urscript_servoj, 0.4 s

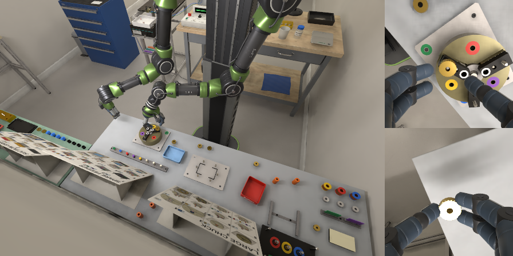R joints 33 5 79 -38 -68 -108, 421 -513 915, 0 0 -100, 8 100 0, 17, tips 0 -18 145, 12 16 146, -12 16 146. L joints -57 9 84 -20 -58 -149, 383 -190 977, 1 0 -100, 86 -52 1, 36, tips 0 27 146, 12 -26 147, -12 -26 147. Torso joints 838. Base. Camera 798 337 1808, -48 -32 -81, -50 86 -4
servoj([0.5683, 0.0930, 1.3806, -0.6612, -1.1856, -1.8901]) # right
rq_move(221) # right
set_thumb([0.000, -0.018, 0.145]) # right
set_index([0.012, 0.016, 0.146]) # right
set_middle([-0.012, 0.016, 0.146]) # right
servoj([-0.9999, 0.1654, 1.4684, -0.3463, -1.0086, -2.5960]) # left
rq_move(182) # left
set_thumb([0.000, 0.027, 0.146]) # left
set_index([0.012, -0.026, 0.147]) # left
set_middle([-0.012, -0.026, 0.147]) # left
set_torso([0.838])
set_base([0.000, 0.000, 0.0000])

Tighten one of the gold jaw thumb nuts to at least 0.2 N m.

servoj([0.5699, 0.0964, 1.3748, -0.6605, -1.1835, -1.8906]) # right
rq_move(252) # right
set_thumb([0.000, -0.009, 0.142]) # right
set_index([0.012, 0.008, 0.144]) # right
set_middle([-0.012, 0.008, 0.143]) # right
servoj([-0.9999, 0.1702, 1.4642, -0.3453, -1.0114, -2.5979]) # left
rq_move(183) # left
set_base([0.001, -0.003, -0.0002])
